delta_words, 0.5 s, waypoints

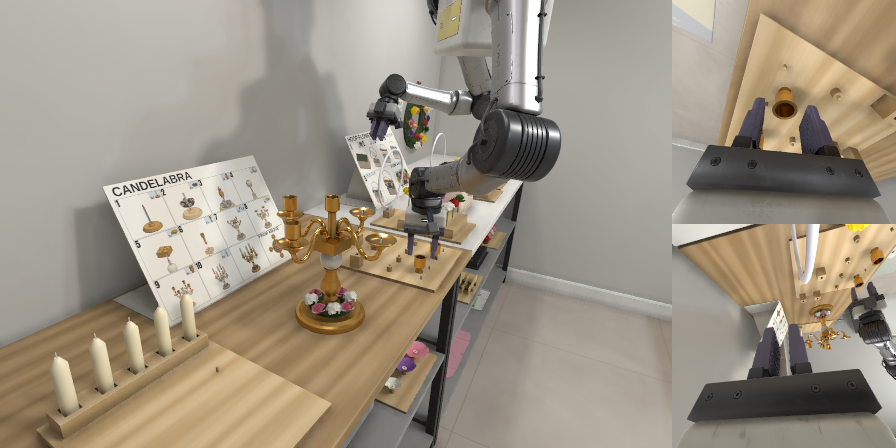R 138 172 1323, -29 82 -49, 85 0 -52, 15. L 224 400 921, 0 100 0, -97 0 24, 44. Base. Camera 473, 1 34 94, 100 -2 0

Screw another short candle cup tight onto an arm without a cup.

R right 0 L left 2 down 39 away 2 B500500500
